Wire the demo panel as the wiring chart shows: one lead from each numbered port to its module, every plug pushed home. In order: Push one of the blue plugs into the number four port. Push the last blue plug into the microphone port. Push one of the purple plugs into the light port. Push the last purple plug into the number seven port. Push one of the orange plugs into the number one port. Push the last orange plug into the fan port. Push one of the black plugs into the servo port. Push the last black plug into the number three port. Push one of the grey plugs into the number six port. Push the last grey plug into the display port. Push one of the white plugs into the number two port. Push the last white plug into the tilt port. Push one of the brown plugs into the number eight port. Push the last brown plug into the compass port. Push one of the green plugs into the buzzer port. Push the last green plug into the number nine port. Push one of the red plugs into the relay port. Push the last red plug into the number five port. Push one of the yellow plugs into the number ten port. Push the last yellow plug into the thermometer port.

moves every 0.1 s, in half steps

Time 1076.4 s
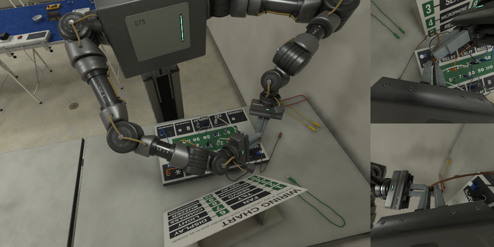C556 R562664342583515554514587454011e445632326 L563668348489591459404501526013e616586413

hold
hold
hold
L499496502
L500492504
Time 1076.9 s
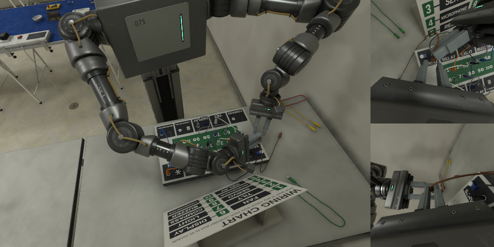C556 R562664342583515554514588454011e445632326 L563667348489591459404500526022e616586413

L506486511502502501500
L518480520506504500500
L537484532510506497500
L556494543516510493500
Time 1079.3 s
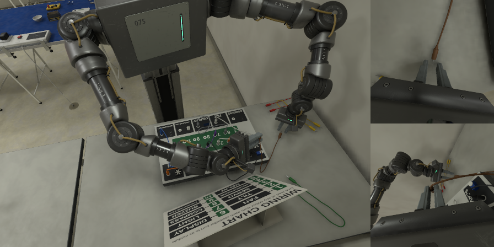C556 R562664342583515554514588454011e445632326 L606707374500600500413500550022e618599421

L500518500
L498510499498500499500
hold
hold
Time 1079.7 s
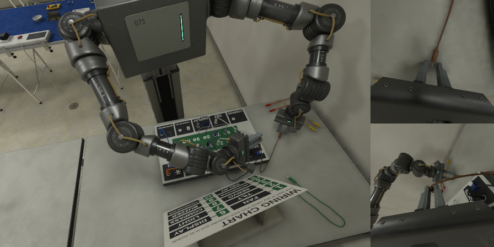C556 R562664342583515554514588454011e445632326 L606709374500600500413501550022e618600420

hold
L500498500500500500478
hold
L499500502
Le500492494
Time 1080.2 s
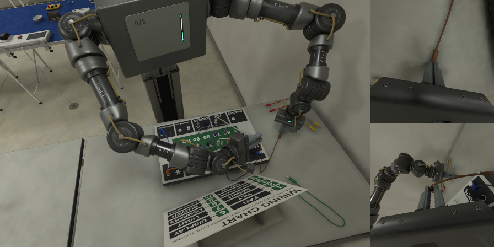C556 R562664342583515554514588454011e445632326 L606709374500600500413501550002e618600420

hold
L500500500
hold
hold
R490502503494496500500 L500492500
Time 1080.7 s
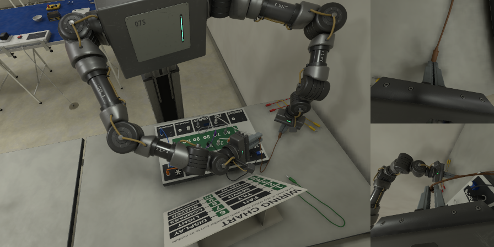C556 R562664342583515554514588454011e445632326 L606709374500600500413500550002e618599420

R479502505486490499500 L496480499500502500500
R461502506475482499500 L487458495495508502500
R445500509465474497500 L473440492492518505500
R429502511455464495500 L455418484485530511500
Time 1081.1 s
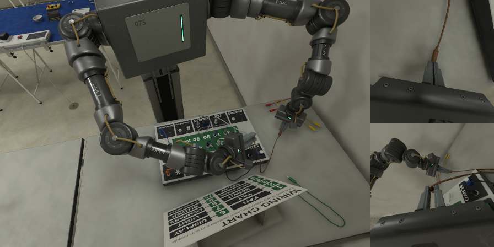C556 R555664343577524560521578441011e441627321 L603701373499600496417501555002e619595423

R421504514450458491500 L440404479480538518500
R417506515446454490500 L427402474475546525500
R417508515447450488500 L417410470473550530500
R420508514449448487500 L411426470473552537500
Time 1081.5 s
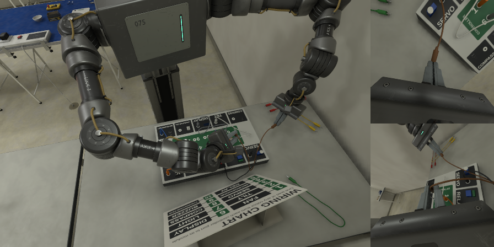C556 R538665346558543569548550428011e437611313 L588681368480596483438501578002e622588432

R422510513454448486500 L409444469475552542500
R422512513456446485500 L406462466479552548500
R424514513457446483500 L406474466483550549500e493516457
R427520512462448483500 L415480469486544546500e488514448
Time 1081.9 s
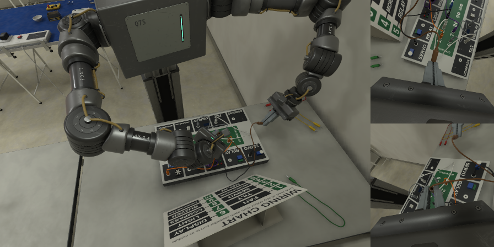C556 R522668349538561570577520440011e436596310 L569672361445582483470500596002e621589429

R429524511465450484500 L427482474490538541500
R441530509473460487500 L447488482494528532500
R454532508482470491500 L466494487496518520500
R469530507489480496500 L483496493498510510500
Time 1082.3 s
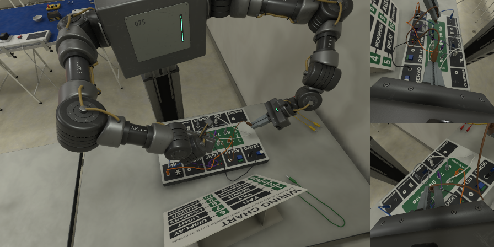C556 R509674351525571566593502463011e436589309 L558670357425566494492500600002e618592419

R481524504494490498500 L494498498
R490514503
R497504501 L499500502
hold
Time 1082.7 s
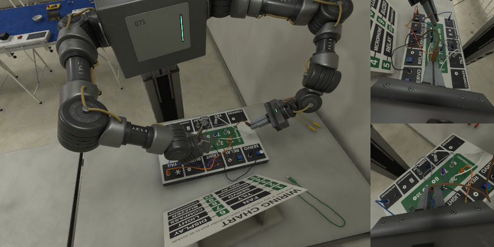C556 R507677351522573565595500467011e436589309 L557669357424565495493500600002e618593418

hold
hold
hold
hold
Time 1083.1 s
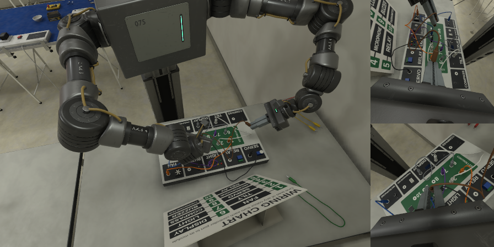C556 R507677351522573565595500467011e436589309 L557669357424565495493500600002e618593418

hold
hold
hold
R505502515
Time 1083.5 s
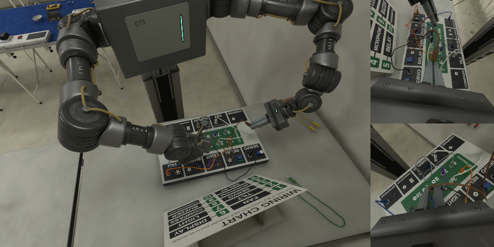C556 R507677351522573565595500467011e436589309 L557669357424565495493500600002e618593418

R510506534
R518510552498500499500
R521516557
R517530545
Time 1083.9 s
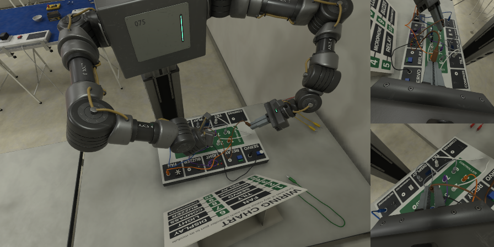C556 R510679361522573564595500467011e440592311 L557669357424565495493500600002e618593418

R508546524
R501552509
R499550504
R500542500
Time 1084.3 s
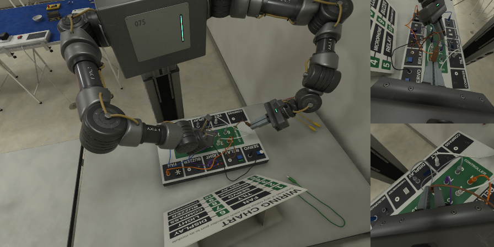C556 R511689364522573565595500467011e443600313 L557669357424565495493500600002e618593418

R500532500
R500526500
R500526500
R500524500
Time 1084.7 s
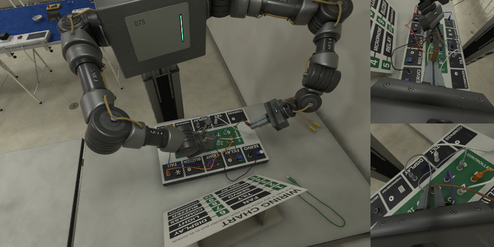C556 R511694364523573565595500468011e444604314 L557669357424565495493501600002e618593418

R500524500
hold
hold
R500510500
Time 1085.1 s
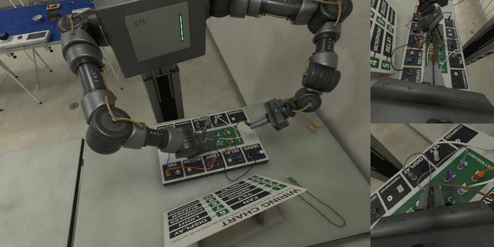C556 R511696364523572565595499468011e445605314 L557669357424565495493501600002e618593418

R500504500
R500502500
hold
hold
R500500500500500500500
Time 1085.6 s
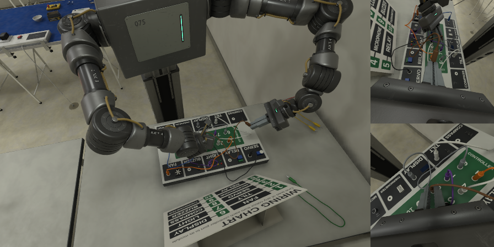C556 R511696364523573565595500468011e445604314 L557669357424565495493500600002e618593418

hold
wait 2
R500500500500500500516
hold
hold
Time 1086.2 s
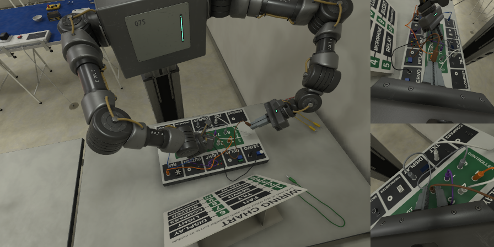C556 R511696364522573565595500468024e445604314 L557669357424565495493500600002e618593418

hold
hold
R499496497
R497492492
R495478481495500502500
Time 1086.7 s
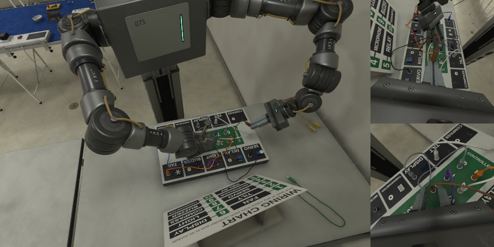C556 R511694363522573564595500467026e444604314 L557669357424565495493500600002e618593418

R491462469490500505500
R486438458481500505500
R483420450474500507500
R485406456476500506500
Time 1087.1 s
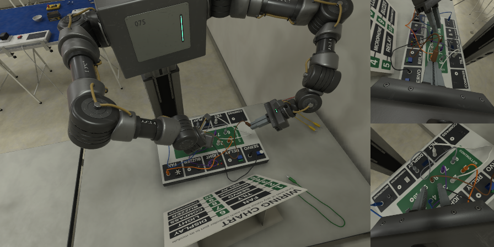C556 R508680354519583553594499467027e442589311 L557669357424565495493500600002e618593418

R489398463485500501500
R507398471500502489500
R528404477515502478500
R559424480526504465500
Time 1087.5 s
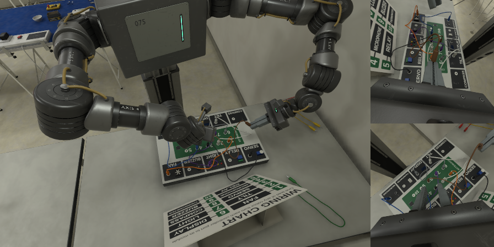C556 R512660348529579554593490466027e435575309 L557669357424565495493501600002e618593418

R586442482531506454500
R606466488529510447500
R614482493524512443500
R608504503517514445500
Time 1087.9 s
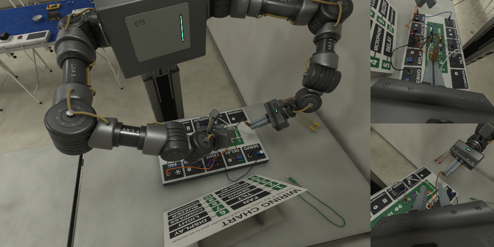C556 R533653346557551564582464456027e431590308 L557669357424565495493500600002e618593418

R596522514513514449500
R570536519508514462500
R547544518504510474500
R526540516502506484500
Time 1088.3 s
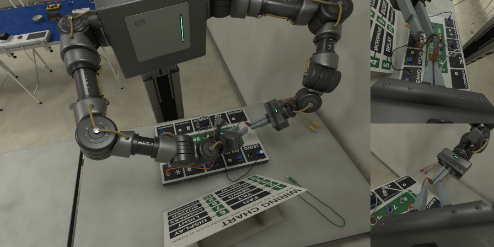C556 R546660349572533561568448448027e435610312 L557669357424565495493500600002e618593418

R510530513501504492500
R503516508
hold
hold
hold
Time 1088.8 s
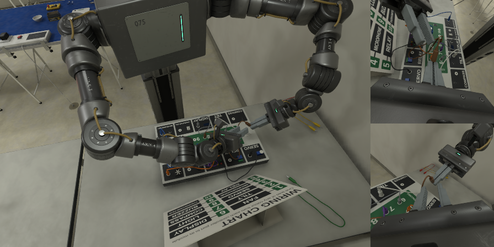C556 R547663350573531560566447447027e436614314 L557669357424565495493500600002e618593418

R506502507
R514502514
R523502524
R527500530
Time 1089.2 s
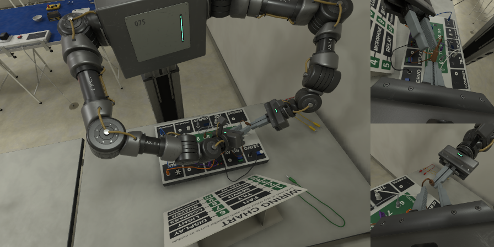C556 R551664354573531561566447447027e439615315 L557669357424565495493500600002e618593418

R525500529 L500500500
R518500520
hold
R501500503
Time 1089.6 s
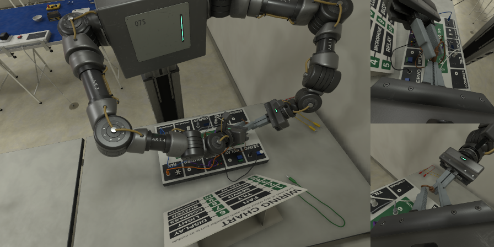C556 R554664357573531561566447447027e443616317 L557669357424565495493500600002e618593418

hold
R499500502500500500473
hold
hold
hold
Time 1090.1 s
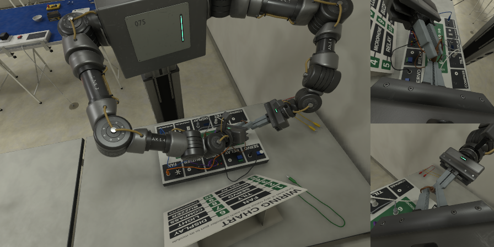C556 R554664358573531561566447447012e442616317 L557669357424565495493500600002e618593418

hold
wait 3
L500500500500500500520
hold
hold
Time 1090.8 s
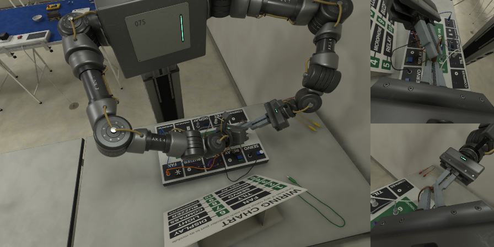C556 R554664358573531561566447447010e442616317 L557669357424565495493500600013e618593418

R500500500
hold
hold
L502496501
L508492501
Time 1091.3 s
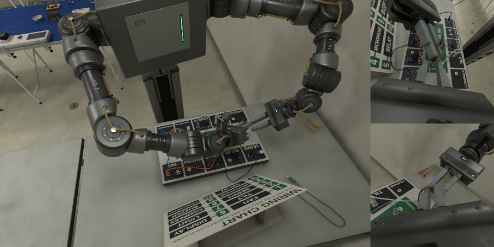C556 R554664357573531561566447447010e443616317 L557669357424565495493500600022e618593418

L518480498500496500500
L529462492501492498500
R499500504500498504500 L537446482500484494500
R495502509500496511500 L545440472502472488500
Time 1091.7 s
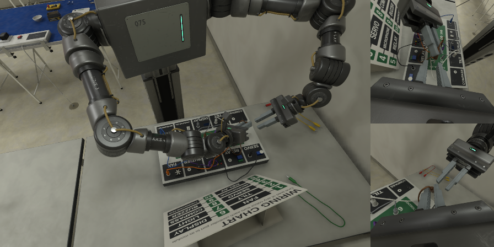C556 R554664358573532561567448447010e443616317 L563662355426566490487500599022e620589422

R491502518501492520500 L545448462504458484500
R485504528502486533500 L543464455507448481500
R480508540500482545500 L541486449509440478500
R477514547494480554500 L542506448511434476500
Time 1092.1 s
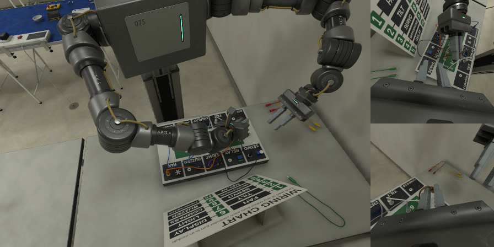C556 R551665363558546567581464453010e449607317 L572654346443576470453500588022e621585428

R475522553490482554500 L539518449514432480500
R474528550486484552500 L537522448518432481500
R476536544485488544500 L537526450520432482500
R481540533486492531500 L536528452521432485500e476486429
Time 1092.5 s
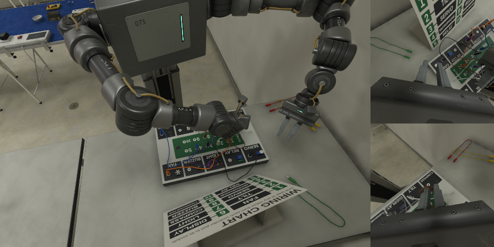C556 R546671373530568567593493465010e465596325 L581659336472587459417500556022e619584421

R486536525491496518500 L532536457524430488500
R491528512495498509500 L527544463525432490500
R495518507 L524554473526432493500
L521560480527432496500
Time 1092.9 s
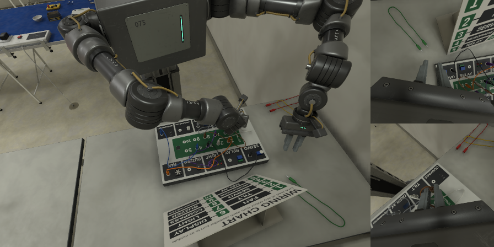C556 R544677377522573564594500467010e469596329 L587667328496595468400499509022e613584404

L520564482528430500500
L517566483526432504500
R500500500 L518568481525434508500
L518570481522438509500
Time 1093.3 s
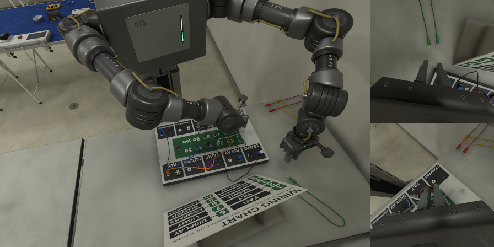C556 R544677377523573564594500467010e469597329 L591681324505599487408499460022e602591388

L518566481518446509500
L518560481514456508500
L515548484509470505500
L511534489505484504500
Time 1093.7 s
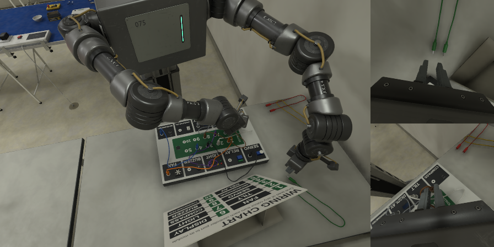C556 R544677377523573564594500467010e469597329 L595694320501600499426500433022e590601376

L507520492502494501500
L503508497
hold
hold
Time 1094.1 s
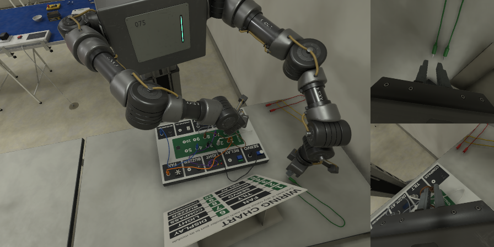C556 R544677377523573564594500467010e469597329 L596696319500600500428500431022e586603374

hold
R504502517 L501512498
R510506534 L499528497e478516489
R518510552 L498542499
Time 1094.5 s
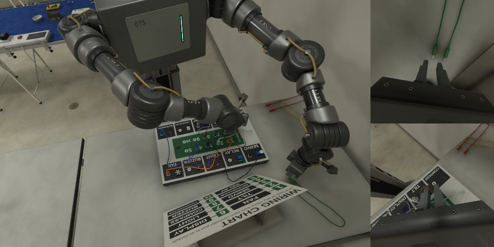C556 R545678381522573565595500467010e471597330 L596699319500600500428500431022e584604373

R521518557 L500546500
R516532547 L499542502
R508544524 L500528500
R501550509 L501518498
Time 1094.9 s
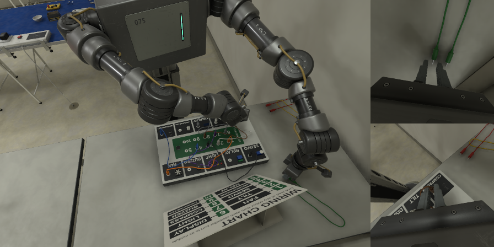C556 R548684390522573565595500467010e475602336 L596707319500600500428500431022e579610371

R499550502 L498512499500500500478
R500542500
R500532500
R500526500
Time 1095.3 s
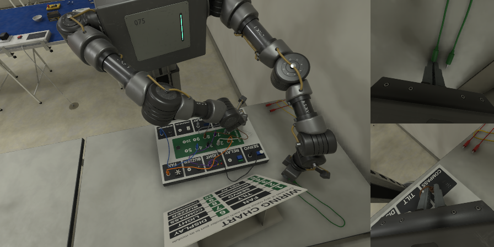C556 R548693390523573565594500467010e476608339 L596709319500600500428500431002e578612371

R500526500
R500526500
R499524502
L503502499
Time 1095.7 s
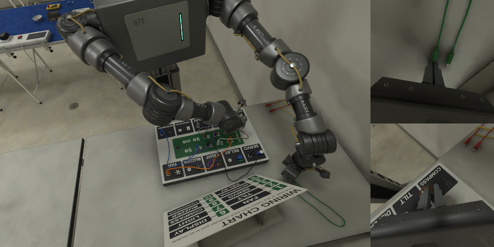C556 R548696390523572565595499467010e477611341 L595709319500600500428500431002e578611371

hold
R500510500
R500504500
R500502500
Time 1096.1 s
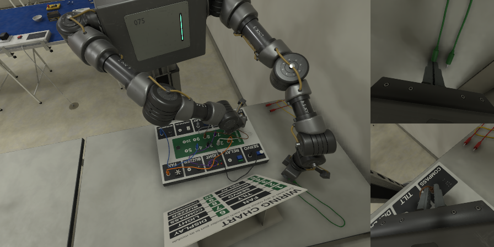C556 R548696390523573565594500467010e477611341 L596709319500600500428500431002e577612370

hold
hold
R500500500500500500500
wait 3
R500500500500500500516
hold
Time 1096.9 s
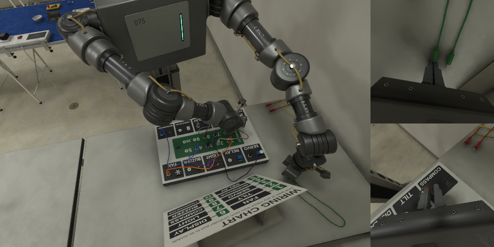C556 R548696390522573565595500467010e477610341 L596709319500600500428500431002e577612371

hold
hold
hold
R497496497 L500492500
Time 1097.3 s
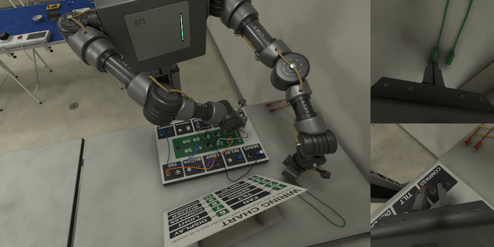C556 R548696390522573565594500467026e477610341 L596709319500600500428500431002e577612371

R495490492497500501500 L500484500
R491476479493500502500 L501470503500498500500
R488460470488500504500 L505456508500492500500
R484436457481502505500 L513438522500482500500
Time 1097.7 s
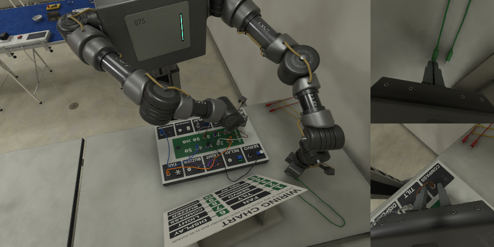C556 R547689385521577560594500467026e476605337 L597701320500600500431500428002e583607373

R482416452474504507500 L522426537500470500500
R483398455475508503500 L535416552500454500500e581444562
R487390463481514495500 L547412566502442501500e576430568
R490394466489522483500 L553410574501434503500e573420576
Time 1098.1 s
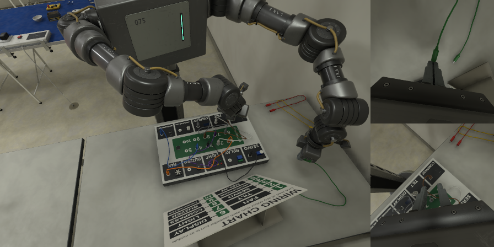C556 R544668376527586544591492460026e471584329 L605684331501600500460500408002e600595386

R492406467496528471500 L551412578501432503500e565410577
R493426458499534459500 L551412578502430501500e553412579
R492444448493538452500 L553410579502428501500e541422576
R495464442484540453500 L553412579502430501500e535430580
